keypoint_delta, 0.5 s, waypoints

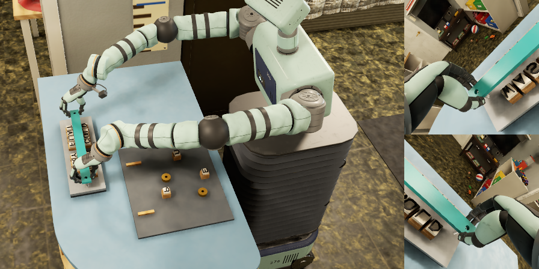R -346 1242 1263, 0 100 0, -96 0 -28, 23, tips 12 20 104, 18 56 105, 3 56 105. L -263 1242 985, 0 100 0, 96 0 28, 23, tips 13 -22 105, 19 -57 105, 4 -58 105. Base. Camera 1308, 5 72 69, 100 -8 0

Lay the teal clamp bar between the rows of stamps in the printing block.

R500501500486500495515500503t503526490i499482494m500490497 L500501499487501495515501503t504474491i499516495m500509497 B500500500
